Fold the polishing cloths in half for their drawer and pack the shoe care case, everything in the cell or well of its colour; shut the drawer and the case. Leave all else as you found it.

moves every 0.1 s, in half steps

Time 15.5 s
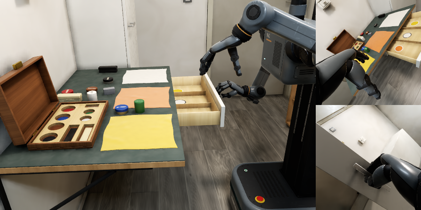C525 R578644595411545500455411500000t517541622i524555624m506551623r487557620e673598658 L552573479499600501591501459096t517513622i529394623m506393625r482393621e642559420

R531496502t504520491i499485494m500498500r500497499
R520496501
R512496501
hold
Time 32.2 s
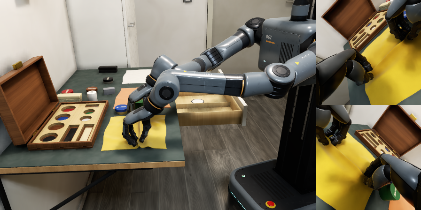C525 R476619488498600501402498482005t518536622i524556624m506559624r487553621e558586564 L477619448497600500599503484005t517465623i524445624m506443624r487448621e590575454

Rt501511497i499493498m500496499 Lt501488497i499507498m500505499
Rt502520492i499488495m500493497 Lt502479492i499512495m500508497
Rt502521491i499487495m500493497r500499500 Lt503478490i499514494m500508497r500502500
Rm500494498
hold
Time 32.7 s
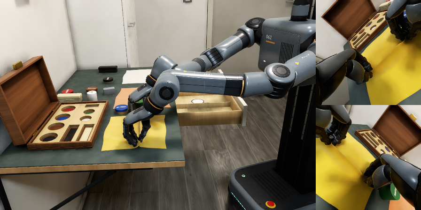C525 R477619488498600501402498482000t518539622i524554624m506555623r487552621e558586564 L477620448497600500599503484000t517460622i524446624m506446623r487450621e590575454

Rt502521491i499486494m500494498r500498500 Lt503480491i499514494m500507497
Lr500501500
Ri499485494 Lt503479491
R502500501m500494498r500499500 L502500499i499515494
R506498500 L506496500
R513496499t503522491r500499500 L512496501r500501500
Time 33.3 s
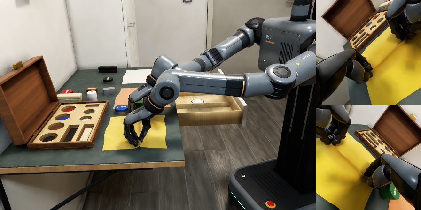C525 R477619488498600501402498482000t517539622i524554624m506554624r487550621e558586564 L478619448498600500599502484000t517460622i524446624m506447624r487451621e591576453

R518496501m500494497 L521496499m500508497
R520498501i499484493r500499500 L523496500
R518500501t503522490m500493497r500499500 L521502499i499515494
R513502499 L514504502t503478490r500501500
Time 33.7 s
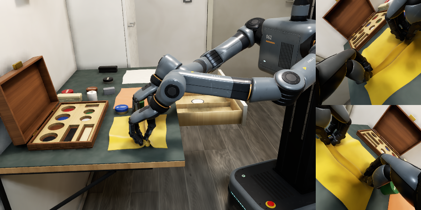C525 R481619488498600501402498482000t517540622i524554625m506554624r487549621e558589567 L482619448497600500599503484000t517460622i524447624m506447624r487452621e596579447

R506504500 L506504500
R504504499t503523490 Lt503477490i499515493
L502504499500500500500
hold
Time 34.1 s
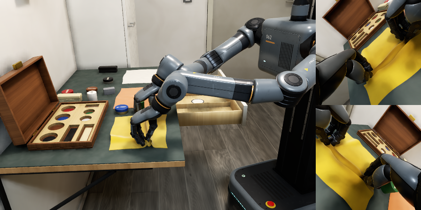C525 R482619488498600500402498482000t517540622i524555625m506554624r487549621e558590567 L483619448497600500599503484000t517460622i524447624m506447624r487452621e597580446

Ri499483493r500499500
Li499516493m500508496
R496504501t502518492i499487495m500496498r500502500 L496502499t502482492i499512495m500505497r500497500
R489504501t501500499i500503500m500509501r499514502 L488504499t501500499i500496500m500491501r499487501
R481504501t500479502i502519501m500523501r497530501 L480504499t500522502i502477501m500476501r497471501
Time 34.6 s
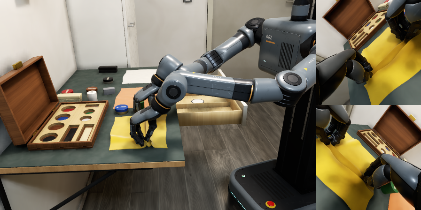C525 R482619488498600500402498482000t517540622i524554625m506554624r487549621e558589566 L483619447497600500599503484000t517460622i524447624m506447624r487451621e595579447

R477504502t500471501i502524500m500527500r497531500 L475504500t500530502i503471501m500472501r497470500
R477502502t500471501i502524500m500524500 L475502502t499529501i503472499m500475499
R479504503t499477499i502523498r499510498 L477504502t499520500i502479498m500482498r499489499
R485504502t499482499i501510499m500504500 L485504500t499515499i501487498m500493499
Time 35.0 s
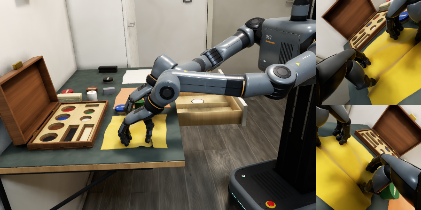C525 R476619489498600501402498482051t519514623i527581625m506584625r484582622e558586564 L477619448497600500599503484051t517486624i527420624m506416624r484419622e590575454

R494504500t498486499i500503500m500499500 Lt499511499i501488499m500500501
Rt498491499i500497501 L496504499i501489499m500504501
Rt499504501i500496501r500496500 Lt500501500i500498501m500499501r500501500
Rt500516500i499493500m500497499 Lt500491501i500505502m500499500r500503500
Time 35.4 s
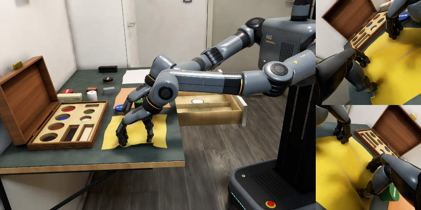C525 R476619489498600501402498482064t517504623i527583625m506584625r484582621e558585563 L476619448497600500599503484064t517494623i527413623m506415625r484418621e589574456

Rt501528498i499489499m500494499 Lt501482500i499511501m500502500
R499504498t502531496i499488498m500494499 L501506498t501476497i499514499m500505499
Rt500496500i500505500m500502500r500504500 Lt501481497i499511499m500505499r500502500
Rt499483502m500504501 Lt501489498i499507499m500505499r500505500
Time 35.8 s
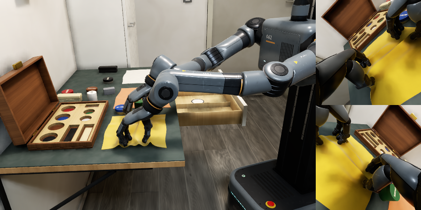C525 R476620489498600501402498482030t518529621i526572624m506578624r485579621e558585563 L476619447497600500599503484040t517478622i526425624m506417624r484420621e589574455

Rt499475502i501512501m500506501 Lt500498500i500503500m500505500r501507499
Rt499479501i500505501m500502501 Lt500503502r501507499
Rt499483500i500501500 Lt500504502i500500501
Rt499487499 Lt500504502r500503500
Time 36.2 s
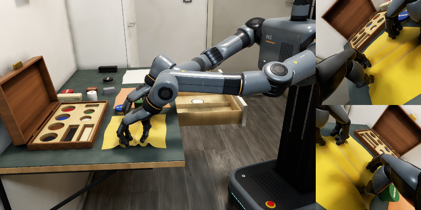C525 R475619489498600500402498482059t517508624i527584625m506583625r484583621e558585563 L476620448497600500599503484030t517472622i526429624m506422624r485428621e589574456

Rt499491499 Lm500503501r500503500
Rt499494499 L501502498r500503500
Rt500498500 Li500501500r500503500
Rt500502500 Lm500502500
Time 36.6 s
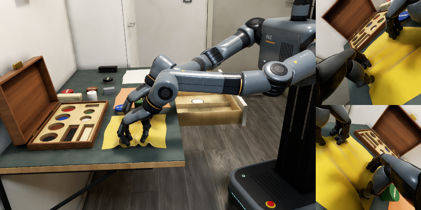C525 R475619489498600501402498482066t516501623i527583625m506584625r484583621e558585563 L476619448497600500599503484030t518473623i526429624m506423625r486432621e589574456

Rt500504500 Lt499503500r500502500
Rt500505500
R500500500t500507500 L501500498t499504500i500499500r500499501
R500496500501500498500t501507501m500499499 L501496498t500508501i501494501m500498500r499493501
R496492499t501507501 L498490499501500498500t500512501i501490501m500495500r499489500
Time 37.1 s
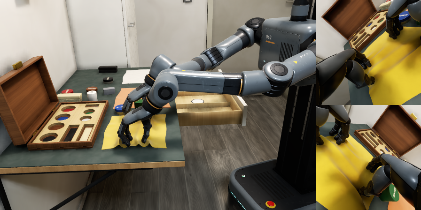C525 R475619489499600501402499482059t517508623i527583625m506583624r484583621e558585563 L476619447498600500599502484037t517478624i526427625m506424625r485429621e589574455

R494486498501500498500 L494486500499500498500t500511500i501491500r499490500
R492490500t500502500 L489490501499500498500r499492500
R489500503m500500501 L489500503
R491508504t500499500 L491506504t500501500i500499500
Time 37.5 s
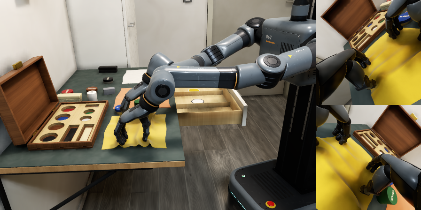C525 R473618489500600501402500482056t517511624i527583625m506583624r484583621e558582561 L474618447499600500599501484051t517487623i527420625m506419625r484420621e585569461

R498510501 L496510501
R501510498 L500510500
R501506498 L500506500
R501504498
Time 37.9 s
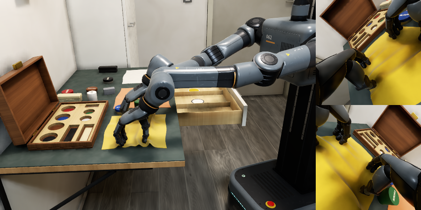C525 R473619489499600501402499482056t517510624i527583625m506583625r484583621e558582561 L474619448499600500599501484052t517487623i527419625m506419625r484419621e584568464

R501504496
L501504498
R501504498 Lm500499500
Lt500498500i500501500m500501500r500501500
L500504500500500500500t500494500i500505500m500505500r500505500
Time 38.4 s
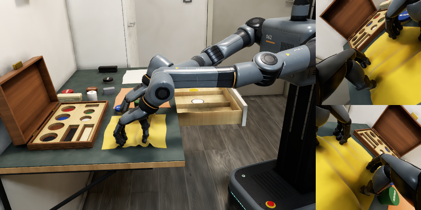C525 R473619489499600501402499482056t516510624i527583625m506583625r484583621e558582561 L474619448499600500599501484051t517487623i527419625m506419625r484419621e584568464

R501504498499500502500t501501499m500501499 L501504498501500502500t500495500
L501504498501500502500t500495500i500505500m500505500
Lt501492499i500504499m500502499r500505500
R500504500 Lt501481497i499509499m500504499r500505500
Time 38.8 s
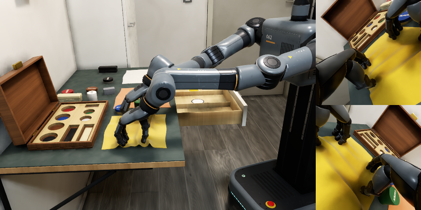C525 R474619488498600501402499482056t516511623i527583625m506583624r484583621e558583561 L474619447497600500599503484043t517484624i526425625m506424624r485425621e585570462

Lt502475495i499511498m500506499
Rt502500501m500499501 Lt501482497i499508499r500503500
Lt500494499m500505500r500505500
Lt499504501r501506500
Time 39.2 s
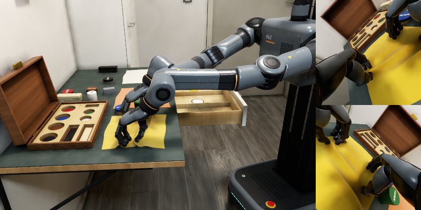C525 R473619489499600501402499481056t516511623i527583625m506583625r484583621e558583561 L474620447497600500599503484014t518463620i525435623m506429624r485430621e585570462

Lt499507502i500499501r501506500
Lt499506502
Lt500505502
Lt500504502i500498501r500498500
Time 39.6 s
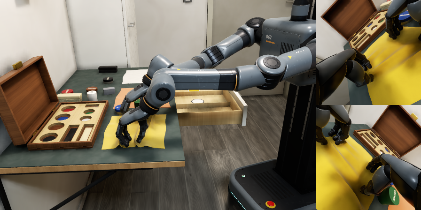C525 R473619489499600501402499481056t516511624i527583625m506583625r484583621e558583561 L474620447497600500599503484020t517469622i525434624m506432624r486436621e585570462

Lt500506502i500497501m500500501r500496500
Lt500506501m500499501r500495500
Lt499507501i500497501
Lt499507500i500498500
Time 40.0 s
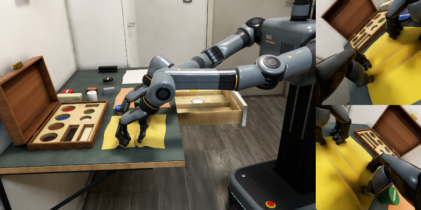C525 R474619489499600501402499481056t516511624i527583625m506583625r484583621e558583561 L474619447497600500599503484024t517472623i525432625m506431625r485431621e585570462

Rt502499501 L500504500t499507501i500498500
Li500498500
Lt500505501i500498500
Li500499500
Rt502499500 Li500501500
Lt500505501i500501500
Rt502499499
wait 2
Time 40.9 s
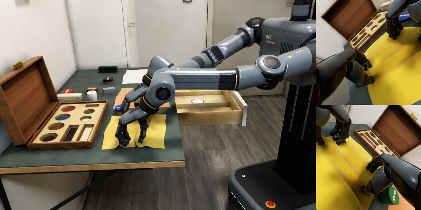C525 R473619489499600501402499481056t517511623i527583625m506583625r484583621e558583561 L474619448497600500599503484028t517475624i526431625m506431625r485431621e585570462

Lt500505500
hold
hold
hold
Rm500501499 Lt501504501
hold
Rm500501500
Lt501503501
Rt502499501
Rm500499500
hold
hold
R501504498 Lt500503501
Lt500503500
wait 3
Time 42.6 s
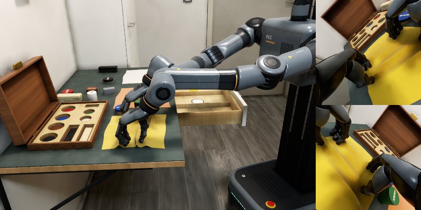C525 R473619489499600501402499481056t517511624i527583625m506583624r484583621e558583561 L474619447497600500599503484029t517476624i526431625m506431625r485431621e585570462

Lt500502501
hold
hold
hold
hold
Rt502498499 Lt500502500
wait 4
Rt501499501
hold
hold
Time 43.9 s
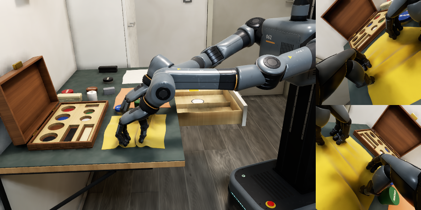C525 R474619489499600501402499481056t517510624i527583625m506583624r484583621e558583561 L474619447497600500599503484028t517476624i526431625m506431625r485431621e585570462

hold
Rt500499500 Lt500501500
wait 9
Rt501500500i500499500r500499500 Li500501500m500501500r500502499
Rt500505500i500495500m500495500r500495500 Lt500495500i500505500m500505500r501506499
hold
Ri500495500m500495500r500495500 Li500505500m500505500
Rt500505500i500495500m500495500r500495500 Lt500494500i499505500m500505500r500504500
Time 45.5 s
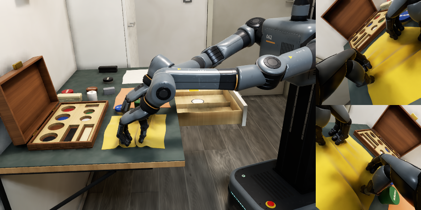C525 R474619488499600501402499481050t516512624i526578625m506578624r485579621e558583561 L474619447498600500599502484022t517474624i525436625m506436625r486436620e585570461

Ri500495500m500495500r500495500 Lt500494500i500505500m500505500r500504500
R496504501i500495500m500495500r500495500 L496506501t500493500i499505500m500505500r500504500
Rt501505500i500495500m500495500r500495500 L496506501t500492499i499506500m500506500r500504500
R496504501t501505500i500495500m500495500r500495500 Lt500495499i499506500m500506500r500504500
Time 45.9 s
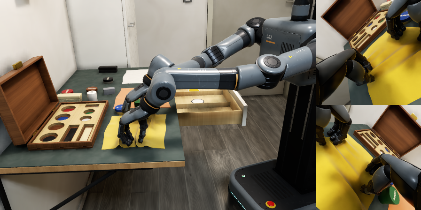C525 R474619488499600501402499482043t516513624i526573625m506572624r485573621e558583561 L474619447498600500599502484014t516472625i525442625m506442625r486441621e585570462

Rt501506500i500495500m500495500r500495500 Li499506500m500506500r500504500
Rt501506500i500495500m500495500r500495500 Li499506499m500506499r500504500
Rt500507500i500495500m500495500r500495500 Li499506499m500506499r500504500
Rt500502500i500495500m500495500r500495500 Li499506499m500506500r500504500
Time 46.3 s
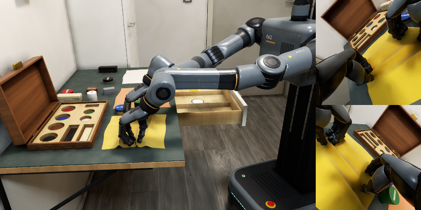C525 R474619488499600501402499482036t516514624i525566625m506566625r486566621e558583561 L474619448497600500599503484005t516470624i524449625m506449624r487445621e585570462

Ri500495500m500495500r500495500 Lt500495499i500501500m500499500r501506500
Ri500495500m500495500r500495500 L499506498t502484496i500506498m500502499r501506500
Ri500495500m500495500r500495500 Lt503474492i499512495m500505497
R498504499i500495500m500495500r500495500 Lt504469488i499514493m500508496
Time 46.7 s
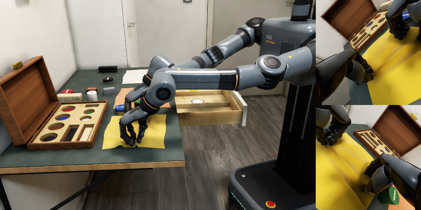C525 R474619489499600501402499482030t517514624i525561625m506560625r486560621e558583561 L474619447497600500599502484000t517467624i524452624m506451624r487452621e585570462

Ri500495500m500495500r500495500 Lt504470488i499515493
Ri500495500m500495500r500495500 Lt504470488m500507497
Ri499495500m500495500r500495500
Ri499494500m500495500r500495500 L498504501
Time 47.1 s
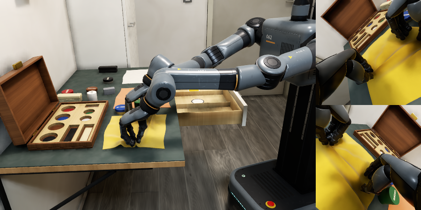C525 R474619488499600501402499482024t516515624i524555625m506554625r487555621e558583561 L474619447498600500599502484000t517465624i524450625m506452624r487453621e585570462

Ri499494500m500495500r500495500 Lm500508496
Ri499494499m500495500r500495500
Rt501514499i500494498m500498499r500496500
Rt502526495i499490496m500496497
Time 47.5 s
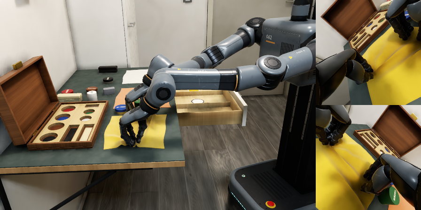C525 R474619488499600501402499482017t516515624i524548624m506549625r487549621e558583561 L474619447497600500599503484000t516465624i524450625m506452624r487453621e585571461

Rt503535491i499486494m500493496
Rt503530491i499487494m500492497
Ri499488494
Rt503523492m500493497
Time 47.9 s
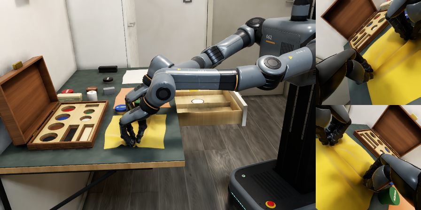C525 R474619488498600501402499482000t517532622i523544623m506546623r487548621e558583561 L474619447497600500599503484000t516465624i524450625m506452624r487453621e585571461

Rt503524492
hold
Rt503524491
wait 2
R499500502 L498500499
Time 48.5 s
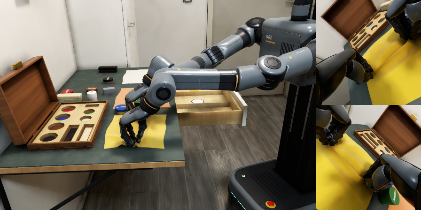C525 R474619488498600501402498482000t517533622i523546623m506546624r487548621e558583561 L474619447497600500599503484000t516465624i524450625m506452624r487453621e585571461

R499496502 L498494501
R500488500 L499486502
R500478500 L502478501t504471488
R504470501501500498500 L504472499501500498500
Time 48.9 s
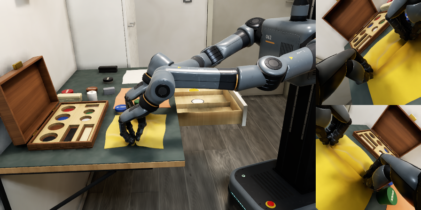C525 R473617489499600501402499482000t517534622i523546623m506545623r487548621e557582562 L474617448497600500599503484000t516464624i524450625m506452624r487453621e586570460

R506466502 L506468500
R506464502e492486508 L506462500i499518492
R508462502 L509460498
R510458501 L509456498
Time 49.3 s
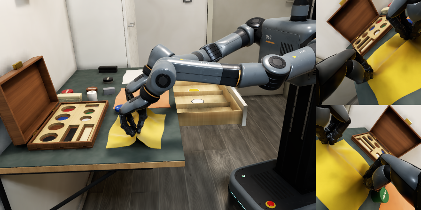C525 R475609489499600501402500482000t517534622i523546623m506545623r487548621e556580563 L475609447498600500599502484000t516465624i524450625m506452624r487453621e587569456

R510458501 L509458498t504471488m500509496
R508460502 L507458498
R508460502 L506460500e503480488
R508458502 L508458500t504470487e504480485
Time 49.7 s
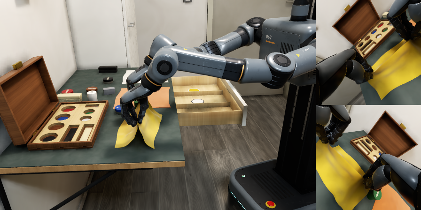C525 R477600489499600501402500482000t517534622i523546623m506545623r487548621e555577563 L477599447498600500599502484000t516465624i524451625m506452625r487453621e588566453

R510458501 L511462499
R510462501 L509464496
R506466502 L507466498
R504472501 L508472500
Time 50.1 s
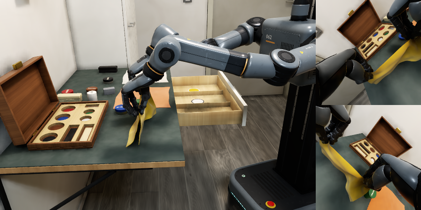C525 R479591489499600501402500482000t517534622i523546623m506545623r487548621e554574563 L479591447498600500599502484000t516465624i524451625m506452625r487453621e589563451

R506478502 L507478498
R504486501 L505484497
R501490502 L502490499
hold
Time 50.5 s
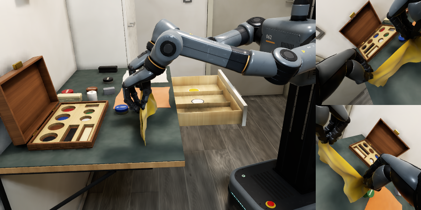C525 R480588489499600501402500482000t517534622i523546623m506545623r487548621e554572563 L480588447498600500599502484000t516465624i524451625m506452625r487453621e590562450

hold
hold
hold
hold
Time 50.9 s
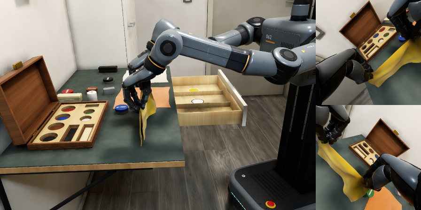C525 R480587489500600501402500482000t517534622i523546623m506545623r487548621e554572563 L480587447498600500599502484000t516465624i524451625m506452625r487453621e590562450

hold
hold
hold
hold
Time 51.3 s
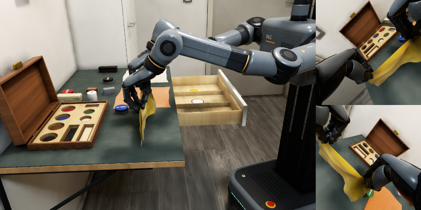C525 R480587489500600501402500482000t517534622i523546623m506545623r487548621e554572563 L480587447498600500599502484000t516465624i524451625m506452625r487453621e590562450

hold
hold
hold
hold
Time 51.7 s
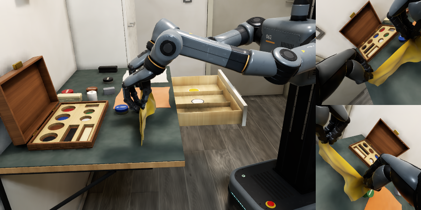C525 R480587489500600501402500482000t517534622i523546623m506545623r487548621e554572563 L480587447498600500599502484000t516465624i524451625m506452625r487453621e590562450

hold
hold
hold
hold
